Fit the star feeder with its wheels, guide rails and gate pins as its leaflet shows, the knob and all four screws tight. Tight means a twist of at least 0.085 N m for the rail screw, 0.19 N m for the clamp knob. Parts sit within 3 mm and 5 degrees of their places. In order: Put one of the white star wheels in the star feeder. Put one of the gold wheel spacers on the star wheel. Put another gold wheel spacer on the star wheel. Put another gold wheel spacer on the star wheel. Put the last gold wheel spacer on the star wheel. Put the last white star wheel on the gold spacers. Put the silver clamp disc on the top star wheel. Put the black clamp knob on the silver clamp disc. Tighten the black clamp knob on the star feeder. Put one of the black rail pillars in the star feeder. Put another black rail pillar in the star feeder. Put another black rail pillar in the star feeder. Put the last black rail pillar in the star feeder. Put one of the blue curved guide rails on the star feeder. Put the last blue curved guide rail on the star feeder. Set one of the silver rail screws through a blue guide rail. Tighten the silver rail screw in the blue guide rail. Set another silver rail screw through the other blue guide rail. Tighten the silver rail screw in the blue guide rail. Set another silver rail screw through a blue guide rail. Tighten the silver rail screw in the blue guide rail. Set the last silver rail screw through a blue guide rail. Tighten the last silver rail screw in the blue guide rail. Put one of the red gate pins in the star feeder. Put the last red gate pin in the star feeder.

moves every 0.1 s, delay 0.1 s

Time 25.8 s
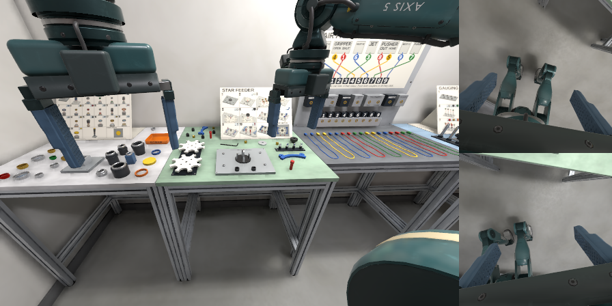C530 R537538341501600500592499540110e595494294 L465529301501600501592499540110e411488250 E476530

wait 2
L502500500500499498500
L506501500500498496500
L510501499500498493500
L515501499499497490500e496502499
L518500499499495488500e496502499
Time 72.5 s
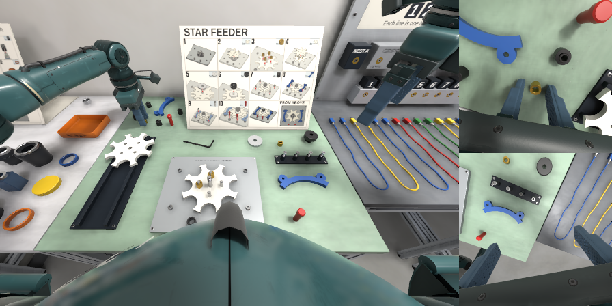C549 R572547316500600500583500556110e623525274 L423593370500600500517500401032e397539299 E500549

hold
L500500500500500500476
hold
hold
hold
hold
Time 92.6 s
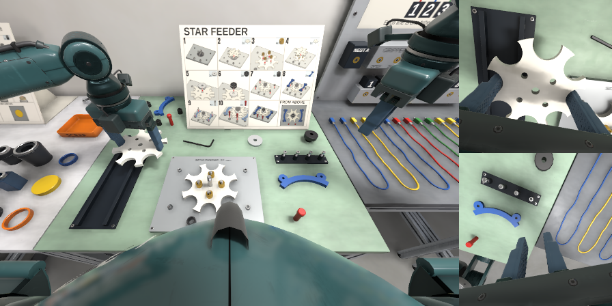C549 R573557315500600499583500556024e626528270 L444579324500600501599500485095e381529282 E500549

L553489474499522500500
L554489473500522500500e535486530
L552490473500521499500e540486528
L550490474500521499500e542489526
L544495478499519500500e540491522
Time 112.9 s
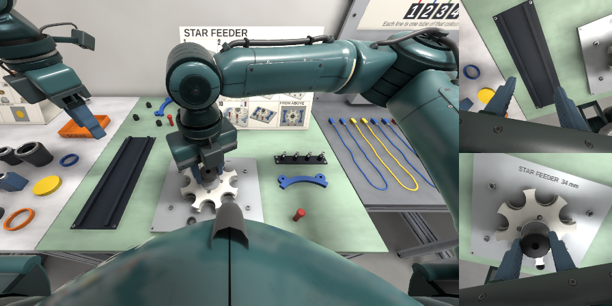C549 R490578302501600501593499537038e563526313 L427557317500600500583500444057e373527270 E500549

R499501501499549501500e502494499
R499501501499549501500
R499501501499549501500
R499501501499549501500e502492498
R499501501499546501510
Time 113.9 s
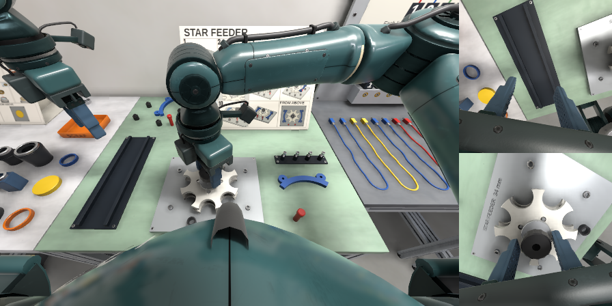C549 R489579302500600500561500421048e563520311 L427557317500600500583500444057e373527270 E500549

R500500500501454500500
R500499500501444500500
R500499500501443500500e499505501
R500500500501443500500
R500500500501444500500
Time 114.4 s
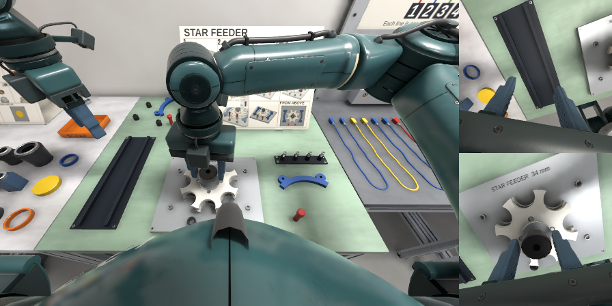C549 R489579302500600500600500499048e563524312 L427557317500600500583500444057e373527270 E500549

R500500500500443500500
R500500500501443500500
R500500500501443500500e500506501
R500500500501443500500
R500500500501443500500
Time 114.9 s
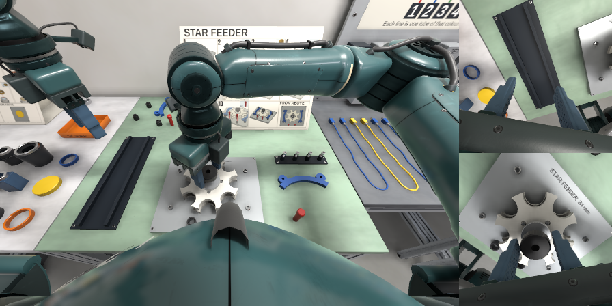C549 R489579302500600500547500588048e563528313 L427557317500600500583500444057e373527270 E500549

R500500500501443500500
R500500500501442500500e498502500
R501500500501443500500
R501500500501443500500 L500500500
R500500500501444500500
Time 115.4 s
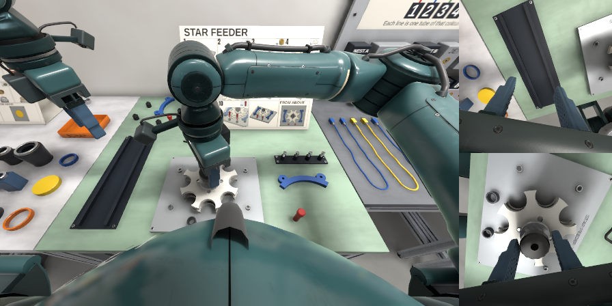C549 R490578302500600499443501582048e563531313 L427557317500600500583500444057e373527270 E500549

R499500500501444500500
R500500500502443500500e498501500
R500500500501443500500
R500500500501443500500
R500500500501443500500
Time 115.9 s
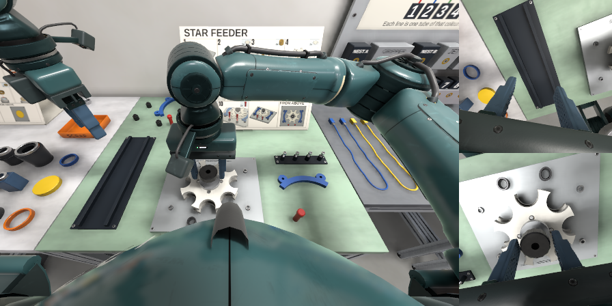C549 R489579302501600500401501488048e562534314 L427557317500600500583500444057e373527270 E500549

R500500500501442500500
R500500500501443500500
R500500500501447500482e500501500
R500500500500467500500
hold
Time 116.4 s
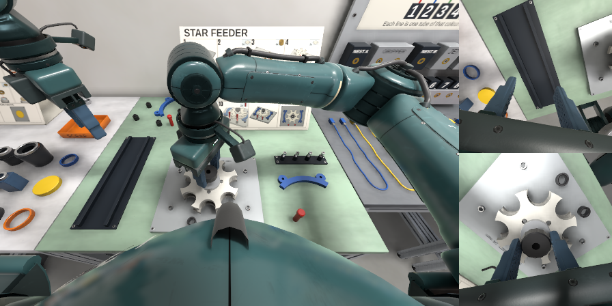C549 R489579302500600500458500409040e562536314 L427557317500600500583500444057e373527270 E500549

R501500501500499500500
hold
hold
R501500501500525500500
R501500501499549500500
R501500501499557500500
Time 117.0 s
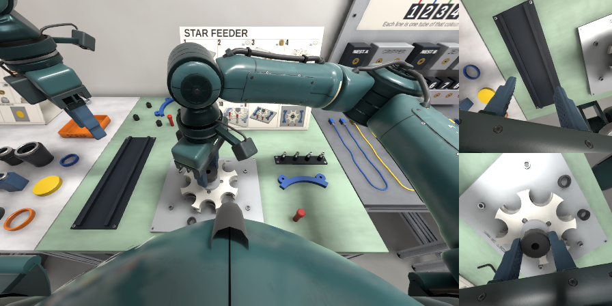C549 R489579302500600500449500414039e562536314 L427557317500600500583500444057e373527270 E500549

R501500500499558500500e503495500
R501500500499559501500
R500500500499558501500
R500500500498558501500e501494499
R500500500498558501500
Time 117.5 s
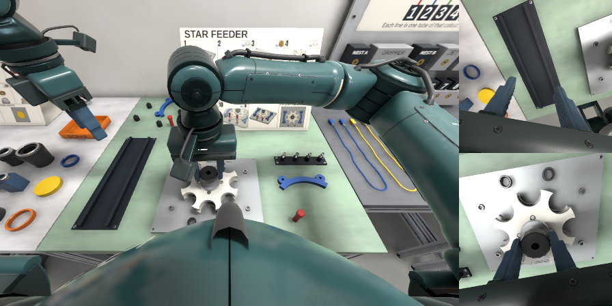C549 R490579302501600501400501505039e562535314 L427558317500600500583500444057e373527270 E500549

R500500500499557501500
R500500500500556500500
R500500500499557500500
R499500500499557501500
R499500500499557500500
